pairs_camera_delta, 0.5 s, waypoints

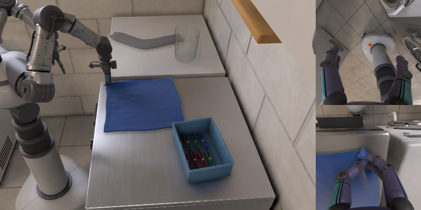R -212 -101 1233, -1 74 68, -13 -67 73, 0, tips 0 -7 96, 8 1 96, -8 1 96. L -486 -181 1403, 0 73 68, 75 45 -48, 83, tips 0 50 96, 8 -49 97, -8 -49 97. Camera 1639, 0 -74 -68

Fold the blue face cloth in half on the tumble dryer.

R: position x=+24 y=-16 z=-87 rotation rx=+4.8 ry=-0.7 rz=+0.7 thumb thumb_x=+0 thumb_y=+32 thumb_z=-32 index index_x=+0 index_y=-27 index_z=-24 middle middle_x=+0 middle_y=-26 middle_z=-23 | L: position x=+0 y=+0 z=+0
